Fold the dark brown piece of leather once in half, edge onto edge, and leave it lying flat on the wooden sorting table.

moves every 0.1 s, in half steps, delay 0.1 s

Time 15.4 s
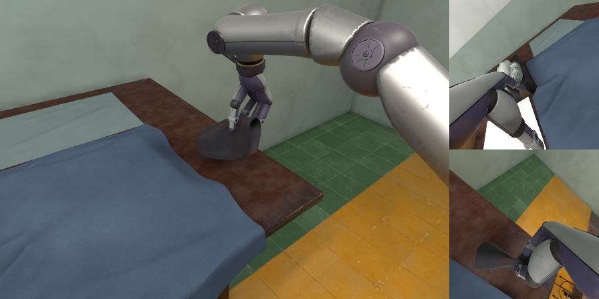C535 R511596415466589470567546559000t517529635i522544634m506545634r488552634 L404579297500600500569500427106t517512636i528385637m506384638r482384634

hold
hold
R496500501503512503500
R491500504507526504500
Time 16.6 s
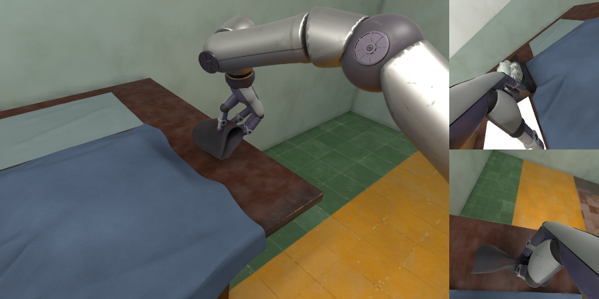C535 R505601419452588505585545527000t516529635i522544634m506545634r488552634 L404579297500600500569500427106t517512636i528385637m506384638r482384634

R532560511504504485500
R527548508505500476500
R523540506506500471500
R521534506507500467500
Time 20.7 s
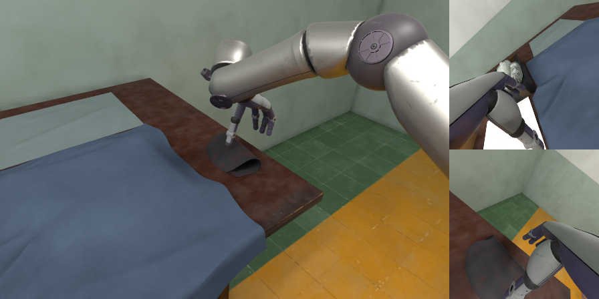C535 R517606424489599498566509574106t517488636i528615637m505616638r482616634 L404579297500600500569500427106t517512636i528385637m506384638r482384634

R496498505496464501500
R496498505498464501500
R495498503498464501500
R495498503498464501500
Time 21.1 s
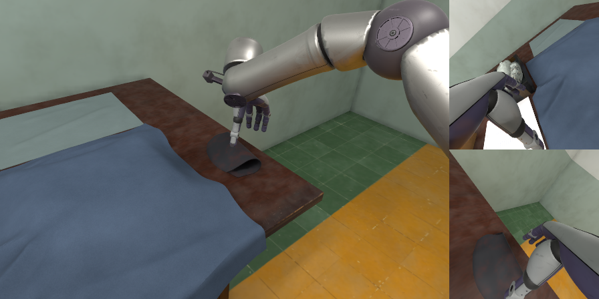C535 R516605424490599492544511589106t517488636i528615637m505616638r482616634 L404579297500600500569500427106t517512636i528385637m506384638r482384634

R495500503500464500500
R497500503500464500500
R495502503500464500500
R495502503502464501500
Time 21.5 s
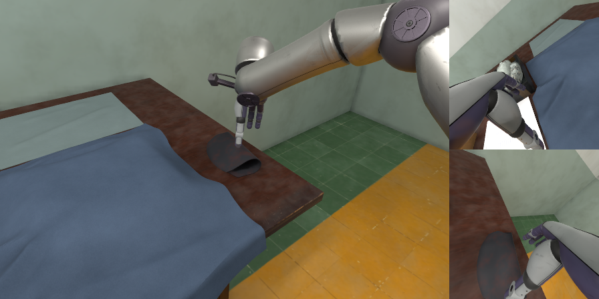C535 R515605425493599489518512598106t517488636i528615637m505616638r482616634 L404579297500600500569500427106t517512636i528385637m505384638r482384634

R495502503502464501500
R498504501502464501500
R496504501504464501500
R496504501506464502500
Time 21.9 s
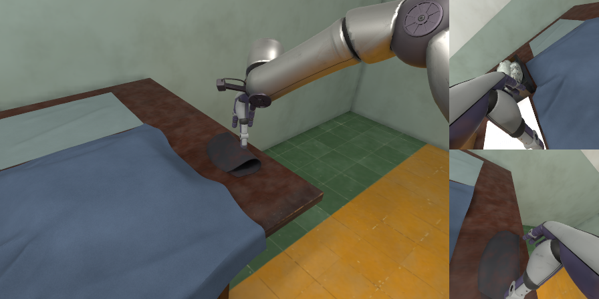C535 R514606425496599490490510599106t517488636i528615637m506616638r482616634 L404579297500600500569500427106t517512636i528385637m505384638r482384634

R495504503506466500500
R496506501506466500500
R496506501508464500500
R498508501508464500500
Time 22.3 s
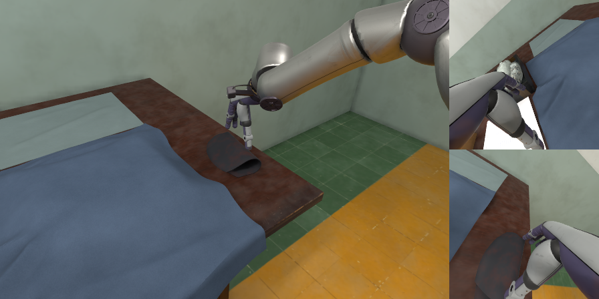C535 R513607426499600494464505593106t517488636i528615637m505616638r482616634 L404579297500600500569500427106t517512636i528385637m506384638r482384634

R496508501508466500500
R496510501508468500500
R498508501506478500500
hold
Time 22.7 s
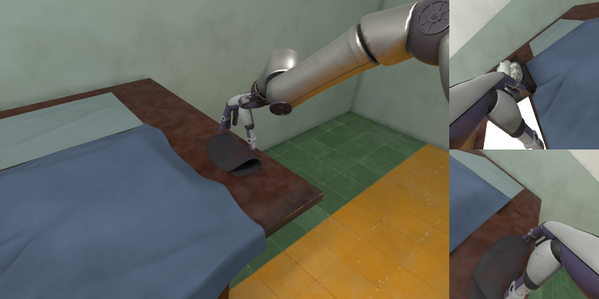C535 R512609426500600501442499581106t517488636i528615637m505616638r482616634 L404579297500600500569500427106t517512636i528385637m505384638r482384634

hold
R500500500499502502500
R502502501499508502500
R506504502500514500500
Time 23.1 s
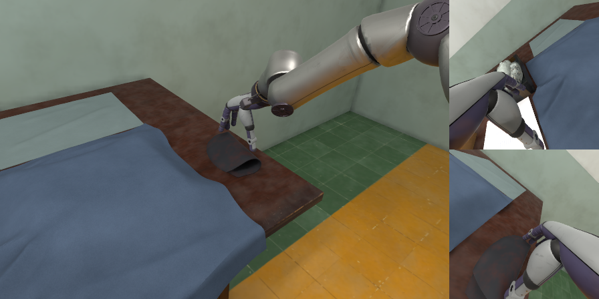C535 R512609426499600501441498581106t517488636i528615637m505616638r482616634 L404579297500600500569500427106t517512636i528385637m506384638r482384634

R506514502500518500500
R504526501500516500500
R502538501
R500542500
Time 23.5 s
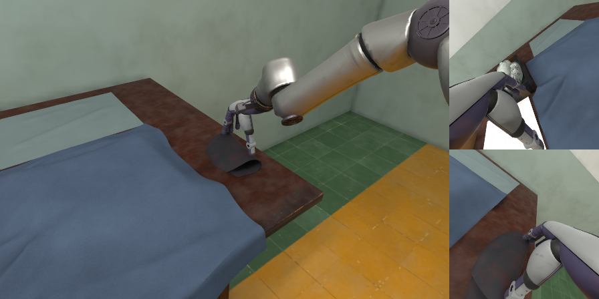C535 R513613427500600501451499587106t517488636i528615637m505616638r482616634 L404579297500600500569500427106t517512636i528385637m505384638r482384634

R500536500
R500522500500496500500
R502512501500492500500
R504504501500490500500
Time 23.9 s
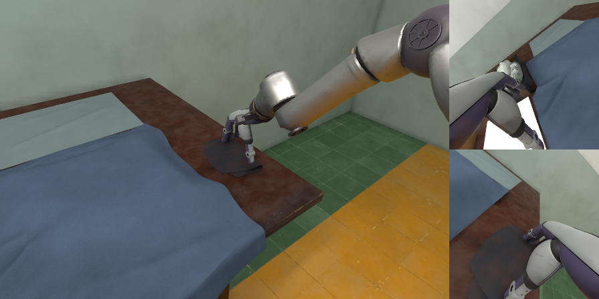C535 R513620426500600501449499586106t517488636i528615637m506616638r482616634 L404579297500600500569500427106t517512636i528385637m506384638r482384634

R501500502502490501500t500499500
R501500502502490501500
R502500501499490502500
R504500501498490501500
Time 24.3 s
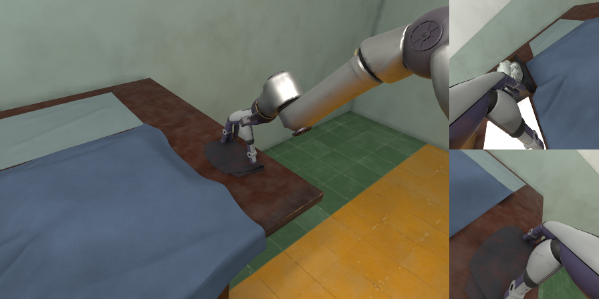C535 R514620427499600502443498582106t517487636i528615637m505616638r482616634 L404579297500600500569500427106t517512636i528385637m506384638r482384634

R503500503500490500500
R500502500500490500500
R502502501500490500500
R501500502500490500500
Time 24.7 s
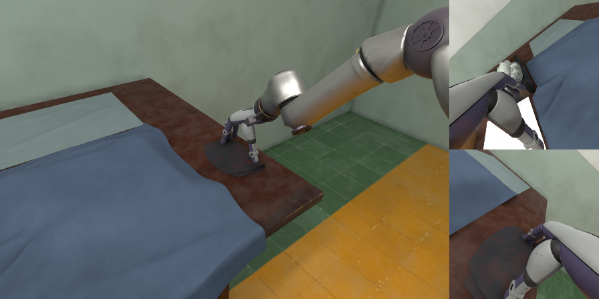C535 R514620427499600501437498577106t517487636i528615637m505616638r482616634 L404579297500600500569500427106t517512636i528385637m506384638r482384634

R505498505501492498500t500501500
R504500501499492498500
R504502501499490498500
R501502498498490499500
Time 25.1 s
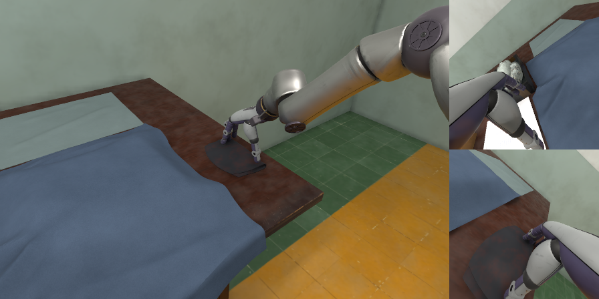C535 R515620427499600502432498573106t517488636i528615637m506616638r482616634 L404579297500600500569500427106t517512636i528385637m505384638r482384634

R497500497
R498498499496496499500
R500500500m500501500
Rt499500499
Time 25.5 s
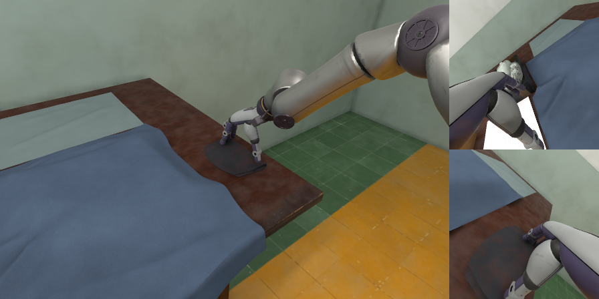C535 R515620427499600502430498571106t517488635i528615637m505616638r482616634 L404579297500600500569500427106t517512636i528385637m505384638r482384634

hold
hold
Rt500502500
hold
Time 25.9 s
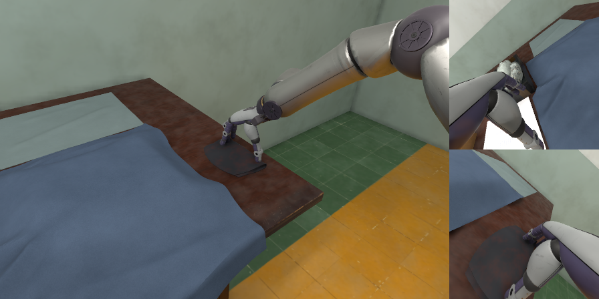C535 R515620427499600501429499571106t516489635i528615637m505616638r482616634 L404579297500600500569500427106t517512636i528385637m505384638r482384634

Rt501504501
Rm500499500
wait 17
Rt501500500
hold
hold
hold
hold
hold
hold
Rt499501501
Rm500500501
Rt499501500
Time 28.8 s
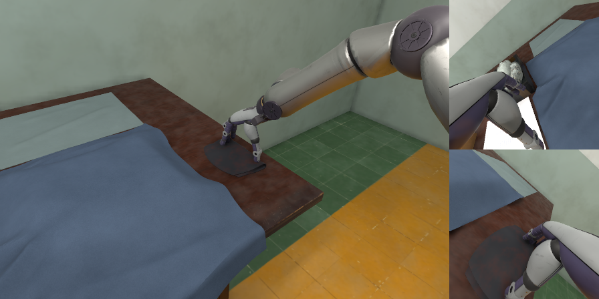C535 R515620427499600501429499571106t517492636i528615637m505616638r482616634 L404579297500600500569500427106t517512636i528385637m506384638r482384634

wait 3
Rm500500499
Rt500501501
hold
hold
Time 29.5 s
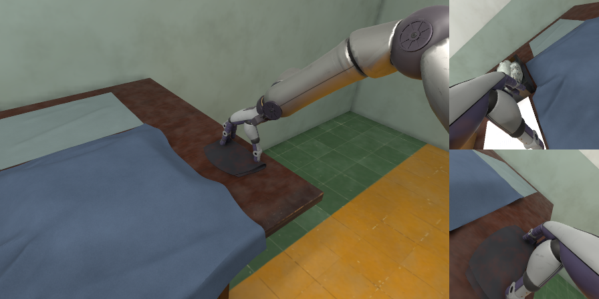C535 R515620427499600501429499571106t517492636i528615637m505616638r482616634 L404579297500600500569500427106t517512636i528385637m506384638r482384634

Rt500500499
Rt500500499
hold
hold
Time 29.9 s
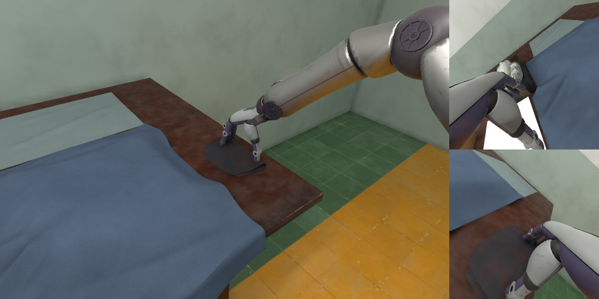C535 R515620427499600501429499571106t517492636i528615637m505616638r482616634 L404579297500600500569500427106t517512636i528385637m505384638r482384634

hold
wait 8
R508500508500498500500
R513502512500496500500
R512504510
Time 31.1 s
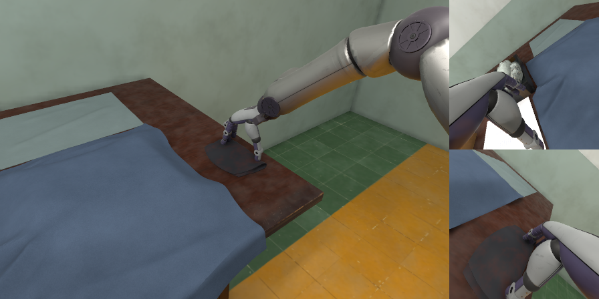C535 R516620428499600502429498570106t517492635i528615637m506616638r482616634 L404579297500600500569500427106t517512636i528385637m505384638r482384634

R509508507500496500500
R505514504
R501518502
R500520500m500500501
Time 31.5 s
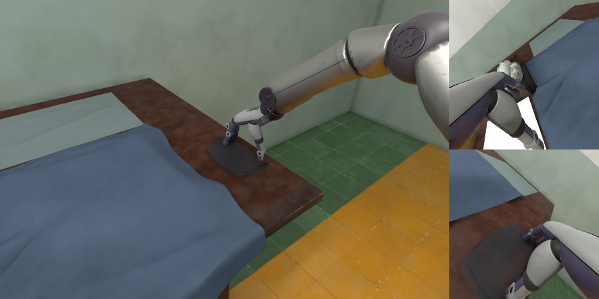C535 R518622430499600502427498569106t518492635i528615637m505616638r482616634 L404579297500600500569500427106t517512636i528385637m506384638r482384634

R501526498498500499500
hold
R503526497t499502501i500501500
hold
Rm500502500
Rt498503501
hold
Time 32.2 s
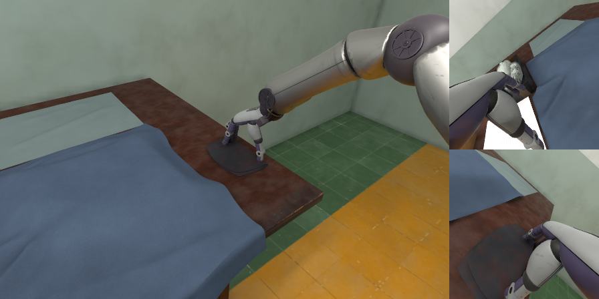C535 R517622430499600502427498569106t518490635i528615637m506615638r482616634 L404579297500600500569501427106t517512636i528385637m506384638r482384634

Rm500502500
Rt497503500
Rt497502500m500503500
hold
Rt497503501
Rm500503501
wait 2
Rt496502500
hold
R504524495m500504500
R504506495
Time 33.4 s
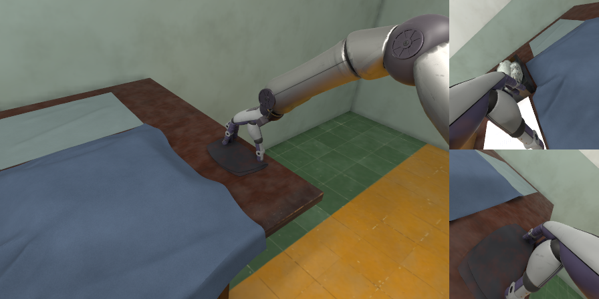C535 R517622430499600502428498569106t517490635i528615637m506615638r482616634 L404579297500600500569501427106t517512636i528385637m505384638r482384634

R503486497
R501462498t498501500
R499444498
R498440499t501497500m500498499
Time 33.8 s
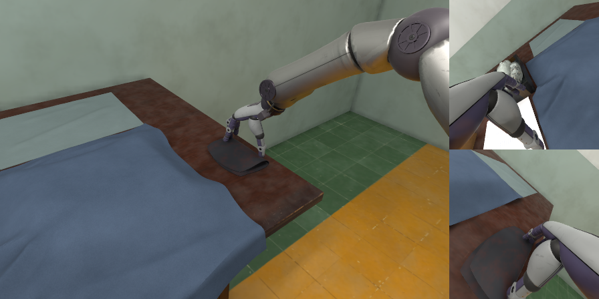C535 R518616430499600501427499569106t514493636i528615637m506619638r482616634 L404579297500600500569500427106t517512636i528385637m506384638r482384634

R500448500t502496500
R500468500t502496500m500498500
Rm500499500
Rt501499500
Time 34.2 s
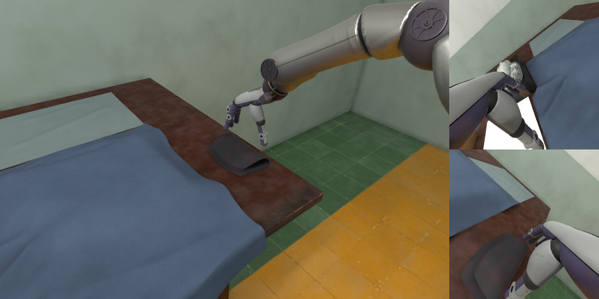C535 R518608430499600501427499569106t516488636i528615637m506617638r482616634 L404579297500600500569500427106t517512636i528385637m506384638r482384634

hold
R502502501500502500500
R505504504500508500500
R507506506500516500500
R507512506500520500500
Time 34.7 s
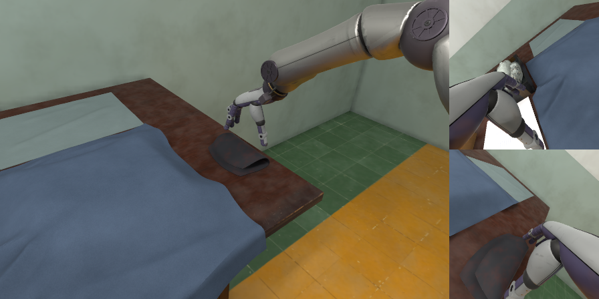C535 R518608430499600501429499570106t516488636i528615637m506616638r482616634 L404579297500600500569500427106t517512636i528385637m505384638r482384634

R505520505502518501500
R501532502502514501500
R498542501502508501500
R494544498
